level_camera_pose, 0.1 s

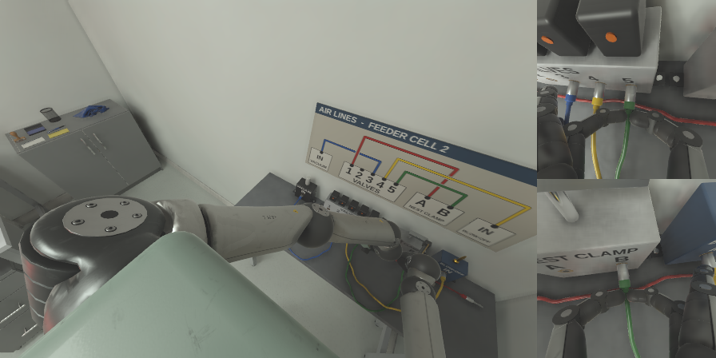R 550 770 258, 42 83 35, 74 -10 -66, 0, tips 0 -11 128, 23 94 136, 0 8 129, -23 96 135. L 406 768 368, 13 81 57, 81 24 -54, 2, tips 0 13 128, 23 -93 137, 0 -7 130, -23 -93 137. Base. Camera 807, 0 74 67, 100 0 0
R638693314542583535574490434000t500500500i500500500m500500500r500500500 L602692342513581557581524446002t500500500i500500500m500500500r500500500 B500500500

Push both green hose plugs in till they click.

R638692315543583535574490434000t500503500i500505497m500493498r500502499 L601692343513581557581524447000t500493496i500501501m500514492r500501500 B501500500
